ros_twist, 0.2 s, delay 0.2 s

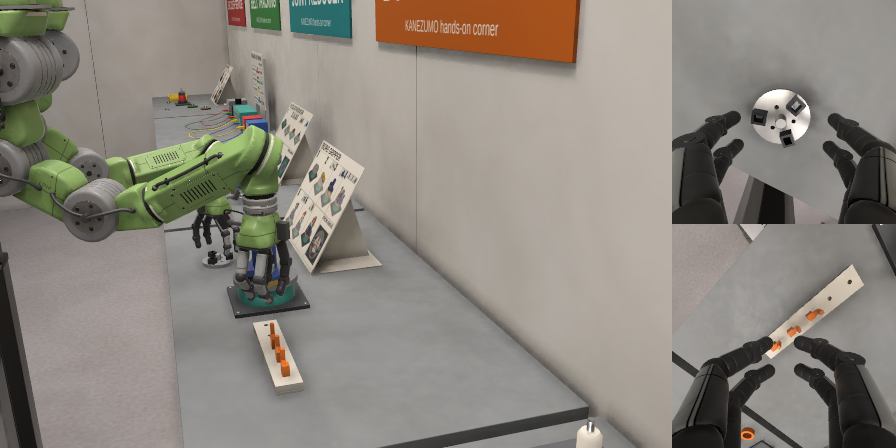R 455 -331 166, 0 1 -100, 64 77 0, 22, tips 18 -19 146, 18 19 146, -18 20 147, -18 -19 146. L 416 291 52, 0 0 -100, 58 -82 0, 97, tips 18 57 147, 18 -57 147, -18 -57 147, -18 56 147. Base. Camera 304 -1471 645, 23 93 -30, 97 -25 -3

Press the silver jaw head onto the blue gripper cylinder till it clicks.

right_twist: {linear: {x: 0.000, y: 0.000, z: 0.000}, angular: {x: 0.00, y: 0.00, z: 0.00}}
right_gripper: {position: 0.022}
right_thumb: {thumb_x: 0.000, thumb_y: 0.000, thumb_z: 0.000}
right_index: {index_x: 0.000, index_y: 0.000, index_z: 0.000}
right_middle: {middle_x: 0.000, middle_y: 0.000, middle_z: 0.000}
right_ring: {ring_x: 0.000, ring_y: 0.000, ring_z: 0.000}
left_twist: {linear: {x: 0.000, y: 0.000, z: 0.000}, angular: {x: 0.00, y: 0.00, z: 0.00}}
left_gripper: {position: 0.097}
left_thumb: {thumb_x: 0.000, thumb_y: 0.000, thumb_z: 0.000}
left_index: {index_x: 0.000, index_y: 0.000, index_z: 0.000}
left_middle: {middle_x: 0.000, middle_y: 0.000, middle_z: 0.000}
left_ring: {ring_x: 0.000, ring_y: 0.000, ring_z: 0.000}
cmd_vel: {linear: {x: 0.000, y: 0.000}, angular: {z: 0.00}}
